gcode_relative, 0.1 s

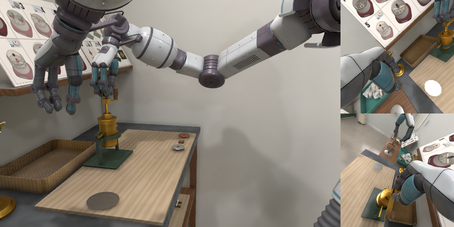R 728 -303 276, 0 0 -100, 34 94 0, 14, tips 21 38 153, 30 72 154, 6 74 154. L 738 65 304, 0 0 -100, -89 46 0, 30, tips 21 -32 153, 30 -83 155, 5 -83 154. Base. Camera 476 667 433, 2 -97 -24, -100 -2 0

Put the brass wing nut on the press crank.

T1 G91 G1 X0.0 Y0.0 Z-1.0 A0.0 B0.0 C0.0 S0.0
T2 G91 G1 X0.0 Y0.0 Z0.0 A0.0 B0.0 C0.0 S30.2
